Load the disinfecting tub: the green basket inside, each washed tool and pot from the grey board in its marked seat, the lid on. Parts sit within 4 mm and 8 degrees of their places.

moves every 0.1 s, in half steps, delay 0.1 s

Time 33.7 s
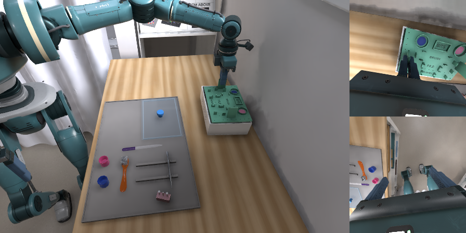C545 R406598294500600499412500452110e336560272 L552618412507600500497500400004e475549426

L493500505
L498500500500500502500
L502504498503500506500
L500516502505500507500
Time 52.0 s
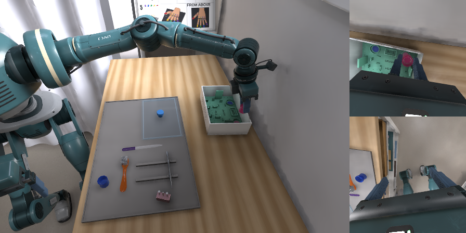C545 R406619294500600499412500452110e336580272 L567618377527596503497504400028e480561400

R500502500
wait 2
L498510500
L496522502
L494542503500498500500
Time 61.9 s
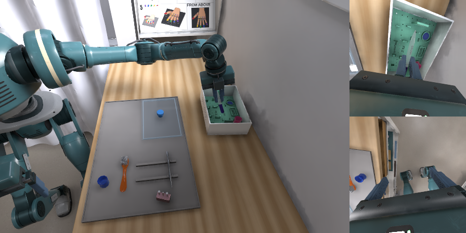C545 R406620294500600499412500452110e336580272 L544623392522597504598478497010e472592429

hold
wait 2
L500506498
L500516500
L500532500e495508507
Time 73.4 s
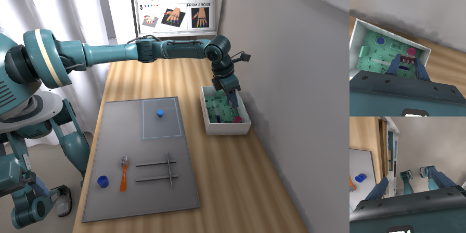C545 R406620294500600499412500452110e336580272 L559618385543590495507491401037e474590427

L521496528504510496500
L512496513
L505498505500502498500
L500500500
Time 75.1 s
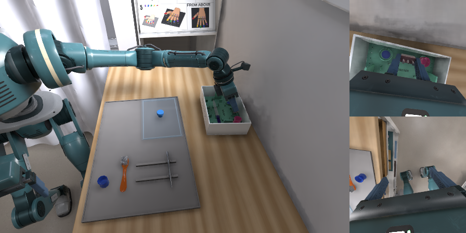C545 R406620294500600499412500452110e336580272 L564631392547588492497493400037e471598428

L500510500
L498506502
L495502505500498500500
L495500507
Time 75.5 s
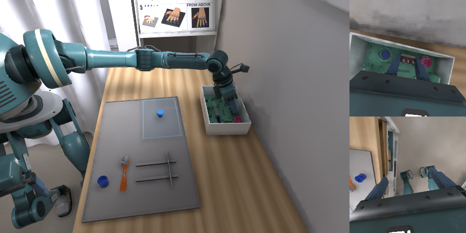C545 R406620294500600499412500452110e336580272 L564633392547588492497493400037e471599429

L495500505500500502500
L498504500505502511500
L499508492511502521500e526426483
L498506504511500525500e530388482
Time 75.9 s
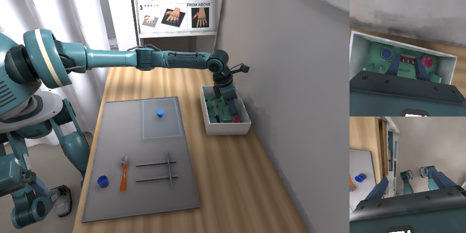C545 R406620294500600499412500452110e336580272 L563634392542590494497495400037e471599428

L498502514509498523500
L501500510508498519500e519382455
L503498506510498515500e517420440
L503504494508500515500
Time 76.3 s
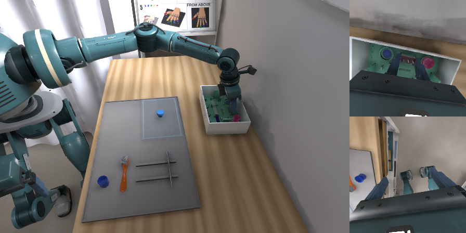C545 R406620294500600499412500452110e336580272 L563635394529596500498500400037e476574423

L505504491
L505508491
hold
L504502496
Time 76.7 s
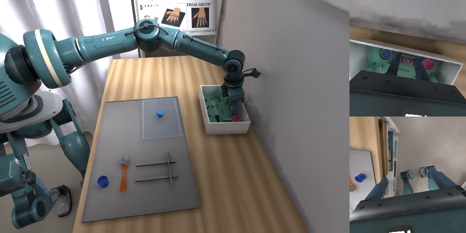C545 R406619294500600499412500452110e336580272 L564636393524597503498504400037e479568413

hold
L504502496
hold
hold
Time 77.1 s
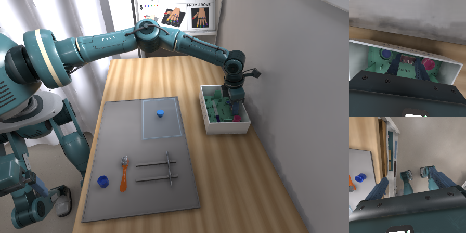C545 R406620294500600499412500452110e336580272 L564636392523597503498504400037e479568412

hold
L502502496500500500514
L502502496500500500507
hold
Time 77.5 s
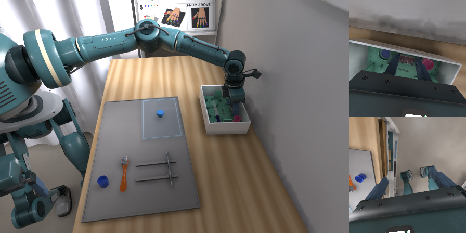C545 R406620294500600499412500452110e336581272 L564636392523597503498504400047e479568411

hold
hold
L500492500
L500480500
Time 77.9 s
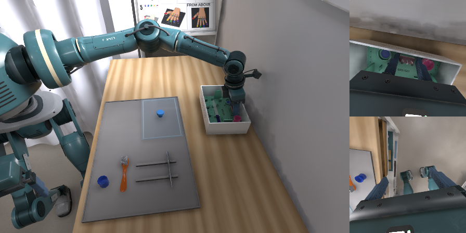C545 R406620294500600499412500452110e336580272 L564636392523597503498504400044e479568411

L500456502
L498438500500502500500
L476438487502510502500
L450450468504520504482
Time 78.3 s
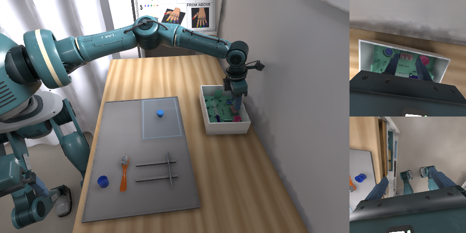C545 R406620294500600499412500452110e336580272 L564626392524597503497504400044e479566412

L428472450507530505500e483520558
L414488440507536505500
L410500436507538505500
L408504436507538507500
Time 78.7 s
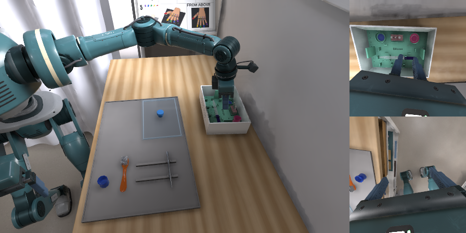C545 R406620294500600499412500452110e336580272 L549621381521598502475508403026e476569423

L410502438507538507500
L410502440505538507500
L410502440505540507500
L410502438505540507500
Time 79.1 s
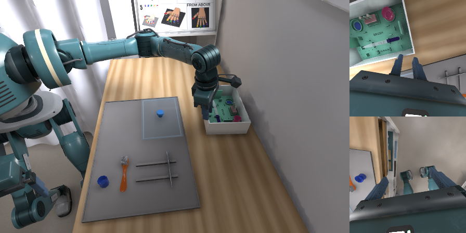C545 R406620294500600499412500452110e336580272 L531621367518598501450510414026e476581425

L408500438505538507500
L406502441503538508500
L406504439503538508500
L408506436503538508500
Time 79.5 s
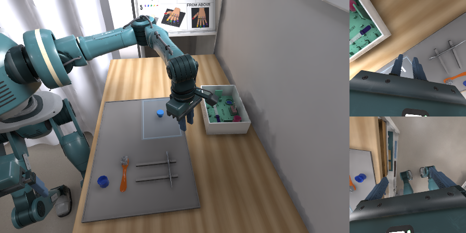C545 R406620294500600499412500452110e336580272 L510621352514599500425511434026e475566423

L406504435503540508500
L406504435501540508500
L406502435501540508500
L408502436501538508500
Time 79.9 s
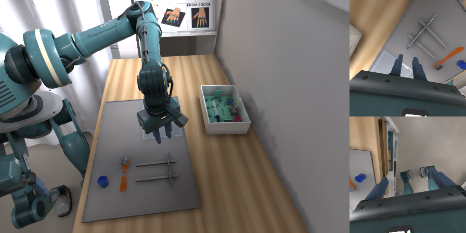C545 R406620294500600499412500452110e336580272 L493622340510599499411509454026e475556416

L408502436501538508500
L408504436501538508500
L417510443499536508500
L428514450499530506500
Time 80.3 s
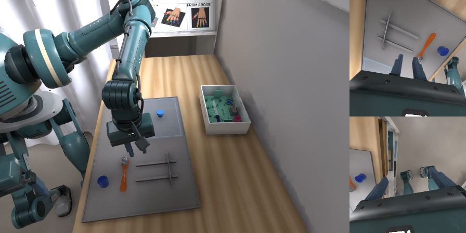C545 R406620294500600499412500452110e336580272 L474622327506600498402506480026e474546403

L450514466499520506500
L465510478500514504500
L483506490
L494502497
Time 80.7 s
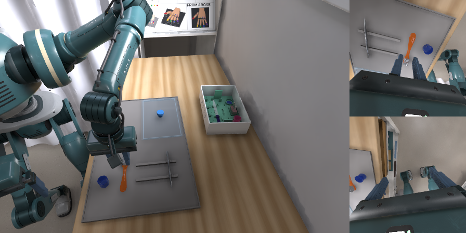C545 R406620294500600499412500452110e336580272 L464624320503600498400503494026e473543393

hold
hold
hold
L500510500
L500524500
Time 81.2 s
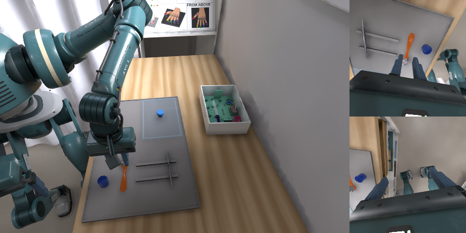C545 R406620294500600499412500452110e336580272 L464624320503600498400503494026e473543392

L502546500
L502560500
L502558500
L500546500498502500500
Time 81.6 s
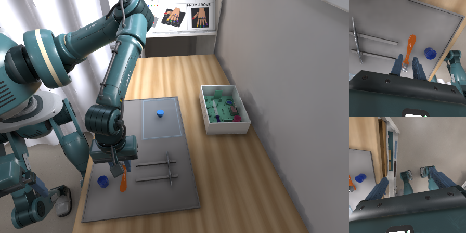C545 R406620294500600499412500452110e336580272 L464636320503600498400503494026e474546389

L500530498
L500520500
L500512500
hold
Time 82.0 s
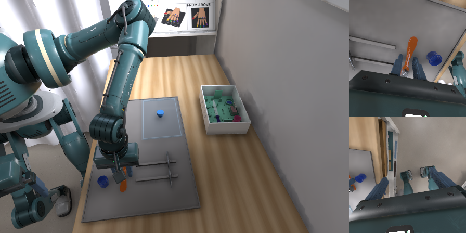C545 R406620294500600499412500452110e336580272 L464640320503600497400502495026e475547387

hold
L500498500500500500481
hold
hold
hold
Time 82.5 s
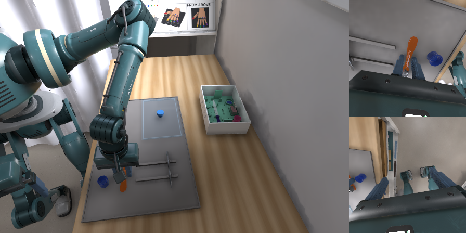C545 R406620294500600499412500452110e336580272 L464641320503600497400502495016e475547387

hold
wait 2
L500492500
L498480500
L498460498
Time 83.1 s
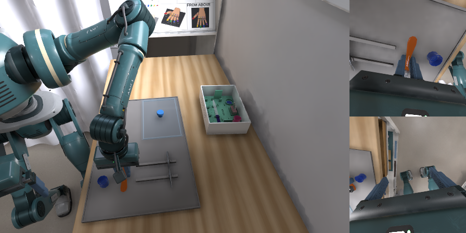C545 R406620294500600499412500452110e336580272 L464640320503600497400502495013e475547387

L498444498
L498434498
L498432498
L500448498
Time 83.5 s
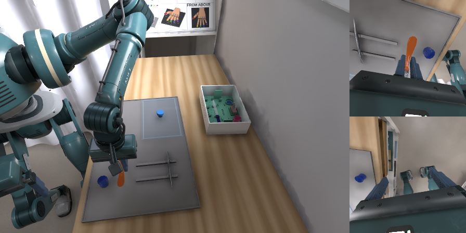C545 R406620294500600499412500452110e336580272 L463629320503600497400502495013e473544391

L502470500
L500488500
L500496500
hold
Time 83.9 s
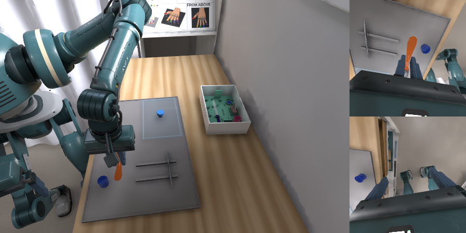C545 R406620294500600499412500452110e336580272 L463622320503600497400502495013e472542393

hold
L509500507
L520500516e509516521
L538502528
L553502540
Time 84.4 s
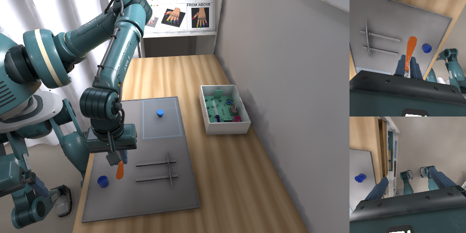C545 R406620294500600499412500452110e336580272 L465622321502600497400502495013e473543395

L569500552500502500500
L580500561500504500500
L586502566
L586504566502502498500
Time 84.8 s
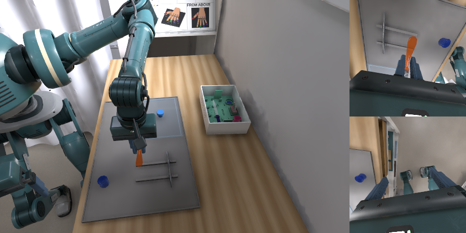C545 R406620294500600499412500452110e336580272 L481622333502600496400502496013e476554412

L589504568502502498500
L589502568502504498500
L589500568
L589498570502502500500
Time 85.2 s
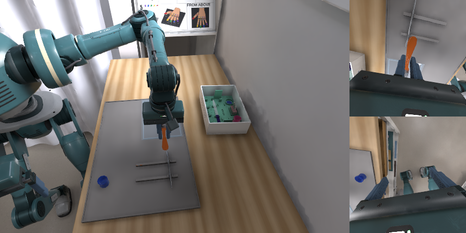C545 R406620294500600499412500452110e336580272 L496623345502600496400502498013e476565421

L591500572502502500500
L593500572502504498500
L593502570
L591500570502502498500
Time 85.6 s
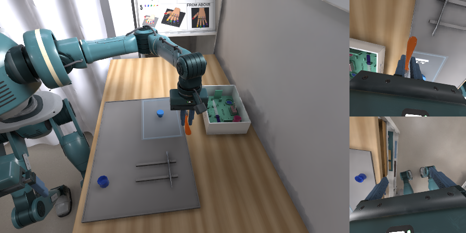C545 R406620294500600499412500452110e336580272 L515623359502600496400502500013e475579425

L591500570502502500500
L591500568e503446490
L591498568502502498500e507436475
L590500566502504498500e509434457
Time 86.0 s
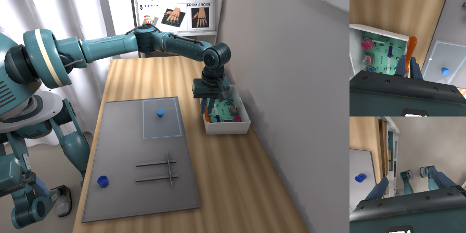C545 R406620294500600499412500452110e336580272 L533623374501600497400501502013e476575425

L581496557
L568496544500502496500
L548498531
L530498519
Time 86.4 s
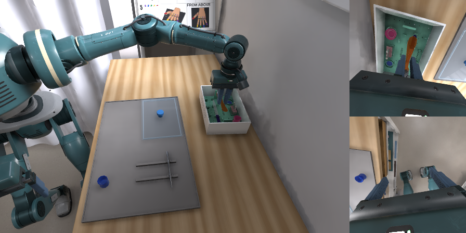C545 R406620294500600499412500452110e336580272 L549623386501600497400501504013e478565414

hold
L504498502
hold
hold
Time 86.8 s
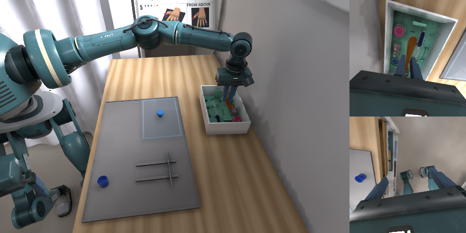C545 R406620294500600499412500452110e336580272 L553623389502600497400503504013e479565410

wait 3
L500510498
L498522498
L498540500500502500500
L500554502
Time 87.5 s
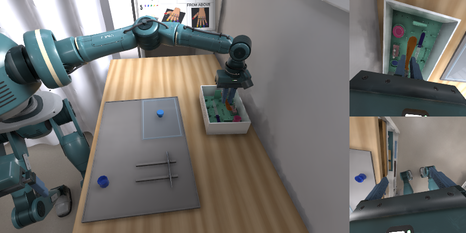C545 R406620294500600499412500452110e336580272 L553626388502600497400503504013e479565410

L500554500
L500544500
L498528500
L498520502
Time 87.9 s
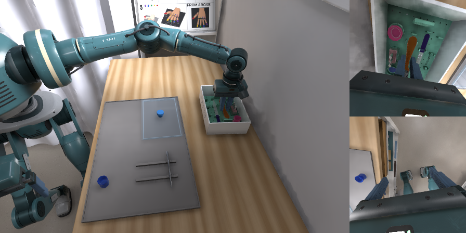C545 R406620294500600499412500452110e336580272 L553636388502600497400502505013e479569410

L500514500
L502514500
L502508500
hold
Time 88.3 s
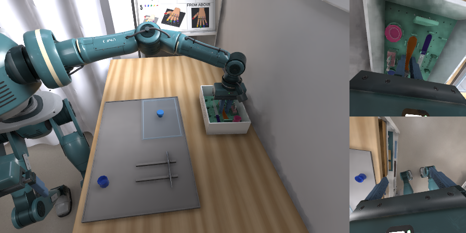C545 R406620294500600499412500452110e336580272 L553639388502600497400503505013e480570410

hold
L500500500500500500515
L500500500500500500508
hold
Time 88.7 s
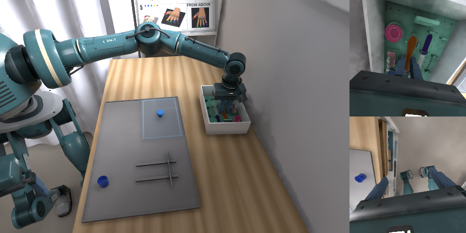C545 R406620294500600499412500452110e336580272 L553639388502600497400503505018e480570410

hold
L500498500
L500490500
L500478500
L500456498
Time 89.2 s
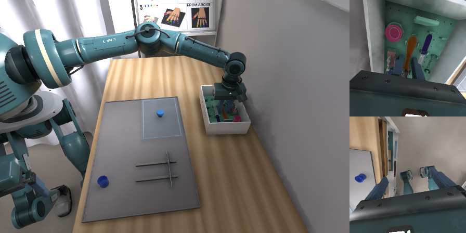C545 R406620294500600499412500452110e336580272 L553638388502600497400503505021e480569411

L498438498
L490430487
L477438473500498500494
L455460447500496502500
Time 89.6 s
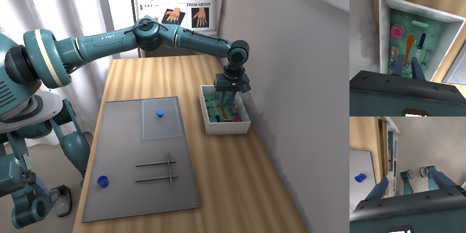C545 R406620294500600499412500452110e336580272 L552627387503600497400503505021e479566412

L439484429500496502500
L430498416500496500500
L427502414500496500500
L427502412500496500500
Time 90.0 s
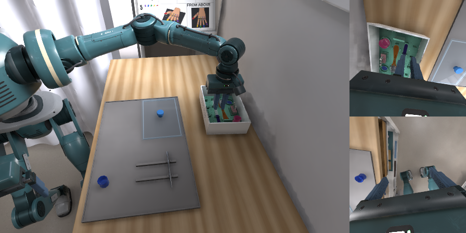C545 R406620294500600499412500452110e336580272 L539622372503600497400503502015e477565419

L427500412500496502500
L427498412500496502500
L427498414498496502500
L428502416498496500500
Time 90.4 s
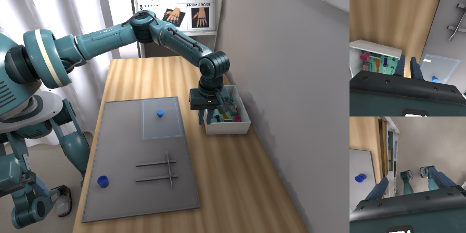C545 R406620294500600499412500452110e336580272 L524622354503600498400503499015e477560414

L428506416498496500500
L427504414498496502500
L428502416500496502500
L437504429500496500500
